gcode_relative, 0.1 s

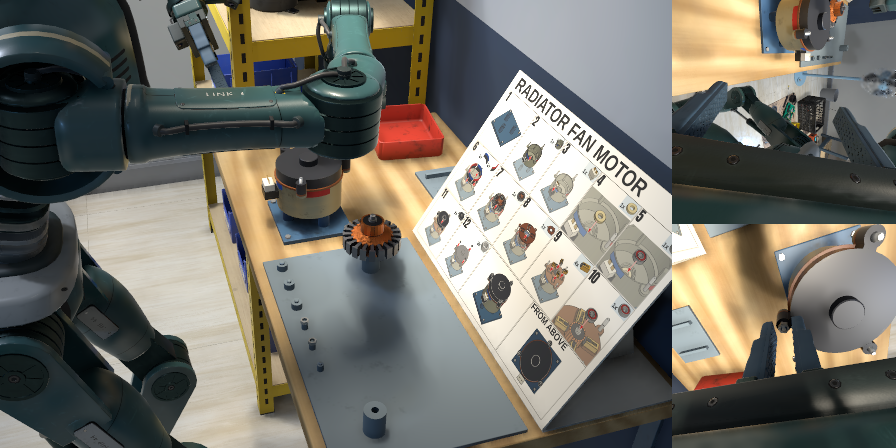R 456 30 125, 0 0 -100, -100 5 0, 17. L 289 247 178, 19 -79 -59, -24 -62 75, 110. Base. Camera 139 -965 711, 24 78 -57, 96 -29 1

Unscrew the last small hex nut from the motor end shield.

T1 G91 G1 X0.0 Y0.0 Z0.0 A0.0 B0.0 C-6.4 S17.4
